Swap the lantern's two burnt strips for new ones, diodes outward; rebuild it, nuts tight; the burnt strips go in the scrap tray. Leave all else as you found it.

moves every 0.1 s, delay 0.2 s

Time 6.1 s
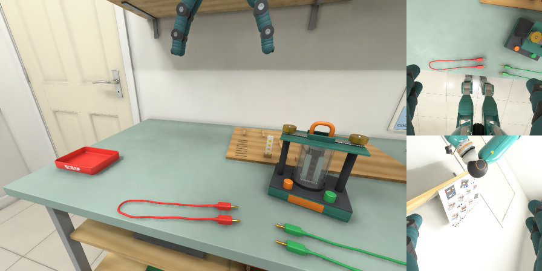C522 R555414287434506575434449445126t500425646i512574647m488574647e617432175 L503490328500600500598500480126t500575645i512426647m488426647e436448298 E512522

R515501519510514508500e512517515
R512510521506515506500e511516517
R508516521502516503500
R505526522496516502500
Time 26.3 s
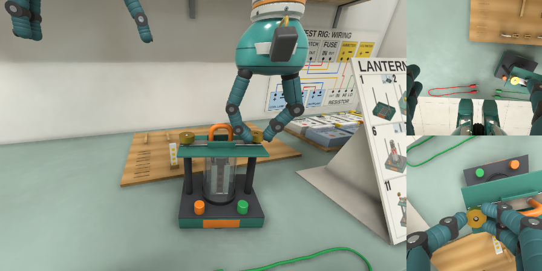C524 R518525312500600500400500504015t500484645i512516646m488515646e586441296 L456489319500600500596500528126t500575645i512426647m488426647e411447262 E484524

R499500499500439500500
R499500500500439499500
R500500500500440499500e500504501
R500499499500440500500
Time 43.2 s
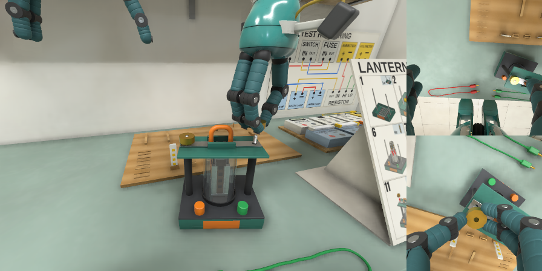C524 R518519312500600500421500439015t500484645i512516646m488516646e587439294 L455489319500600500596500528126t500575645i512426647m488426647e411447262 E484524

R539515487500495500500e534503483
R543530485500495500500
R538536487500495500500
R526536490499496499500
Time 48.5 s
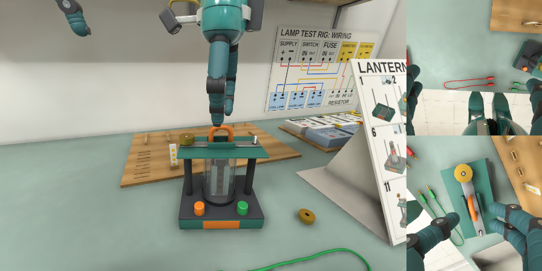C524 R500516312500600500527500596036t500473645i512526647m488526646e570431295 L441489304500600500596500528126t500575645i512426647m488426647e393447249 E484524

R482505498500524501500e481499500
R492504498500512501500
R498501500
hold
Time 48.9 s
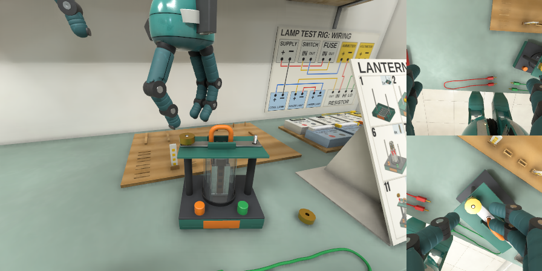C524 R489518311500600500567500575036t500473645i512526647m488526646e557429296 L441489304500600500596500528126t500575645i512426647m488426647e393448249 E484524

R500500500500500500500
hold
R500502500
R500509499t500503499i500497499m500497499
R499516499t500503500i500497500m500497500
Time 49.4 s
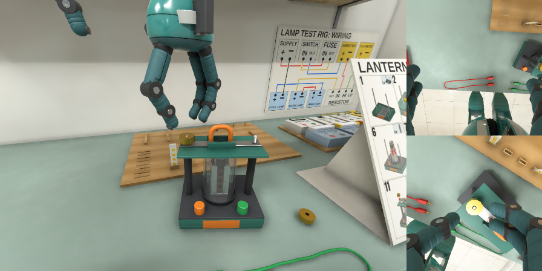C524 R489518311500600500568500574036t500473645i512526647m488526646e556429295 L441489304500600500596500528126t500575645i512426647m488426647e392448249 E484524

R499518499t500511500i500489500m500489500
R499516500t500501500i500499500m500499500
R500510499t500506499i500495499m500495499
Rt500504500i500495500m500495500
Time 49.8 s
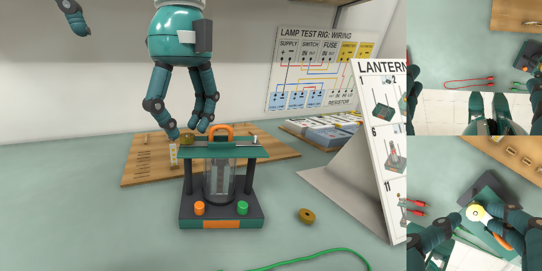C524 R489523311500600500568500574028t500477645i512522646m488522646e555432297 L441489304500600500596500528126t500575645i512426647m488426647e392448249 E484524

Rt500503501i500496501m500496501
Rt500500501i500502501m500497501
R500500500500496500500t500502499i500498499m500499499
R500501500500475500500t500508497i500494498m500495498
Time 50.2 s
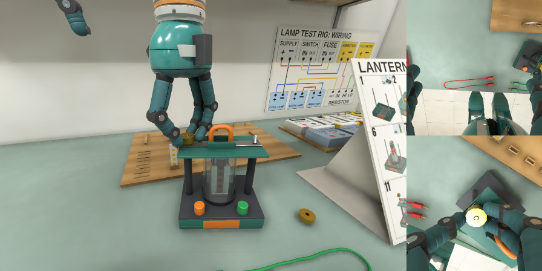C524 R489526311500600500568500574019t500482645i512518647m488517647e554433297 L441489304500600500596500528126t500575645i512426647m488426647e392447249 E484524

R501500500500452500500i500492497e506508504
R502499500500442500500
R502499500500440500500t500508497i500491497m500495498
R501500500500440500500t500509497i500490497e507510504
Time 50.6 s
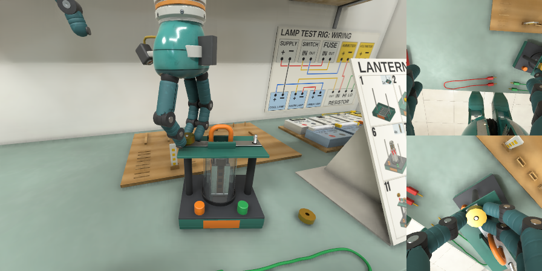C524 R489526311500600500526500596017t500483645i512519647m488515646e556436299 L441489304500600500596500528126t500575645i512426647m488426647e392448249 E484524

R501500499500440500500t500510497i500489497m500494498
R501499500500440500500t500511496i500488496m500493498
R500500500500439500500e504510503
R500500501500439500500m500492497
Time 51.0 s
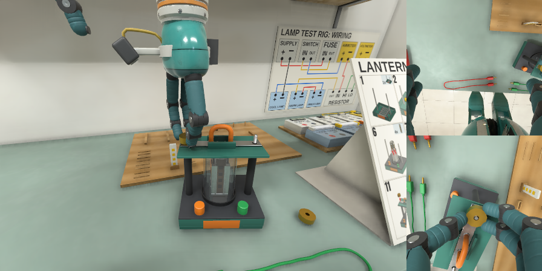C524 R490526311500600501451499587016t500484645i512519647m488515646e559440300 L441488304500600500596500528126t500575645i512426647m488426647e392447249 E484524

R499500500500439499500i500487496
R499500500500440499500e501508503
R499500500499439500500
R499499500499439500500e501507502
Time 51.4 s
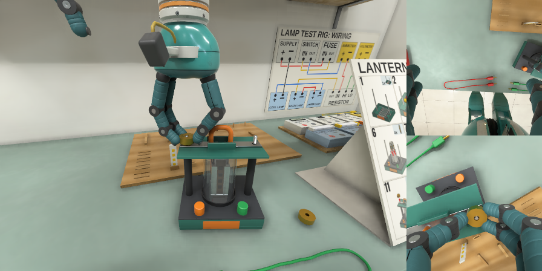C524 R490526311500600501401500516015t500484645i512518647m488515646e561445302 L441489304500600500596500528126t500575645i512426647m488426647e393448249 E484524

R499499500500440500500
R498500499501440500500
R498500499500439500500e500507502
R498500499500439500500
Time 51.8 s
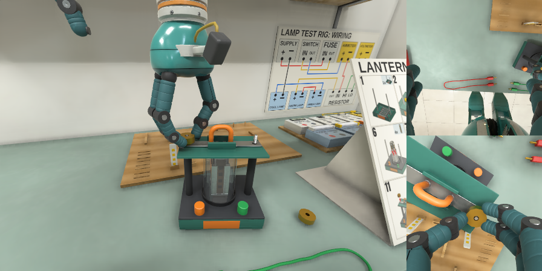C524 R490526312500600500426500433015t500484645i512517647m488515646e561448303 L441489304500600500596500528126t500575645i512426647m488426647e393447249 E484524

R498499499500440500500t500509496i500492497m500495498
R498499498500440500500t500503499i500497499m500498500e500505501
R499499498500448500500t500499500i500501500m500501500
R500498499500489500500t500498500i500502500m500502500
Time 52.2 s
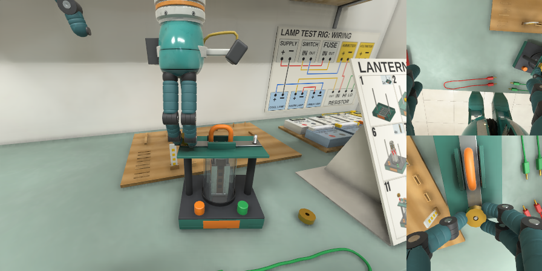C524 R489526312500600500507500400015t500483645i512517647m488514646e562452304 L441489304500600500596500528126t500575645i512426647m488426647e393448249 E484524

R501497501500534500500t500497500i500503500m500504500e500494499
R502497502500556500500t500497500i500504500m500505500
R502498501500560500500t500497500e500491498
R502500500500560500500
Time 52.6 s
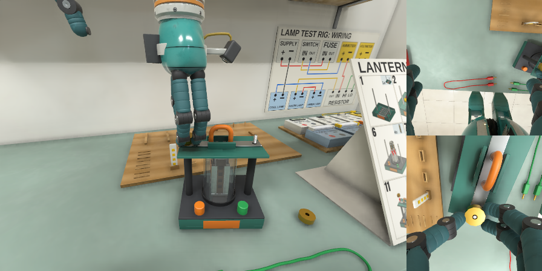C524 R489525311500600500525500403020t500480645i512519647m488516646e562451304 L441489304500600500596500528126t500575645i512426647m488426647e393448249 E484524

R501500500500561500500m500502500e498491498
R500500500500560500500t500499500
R500500499500560500500m500502501
R500500499500561500500t500499500e497491497
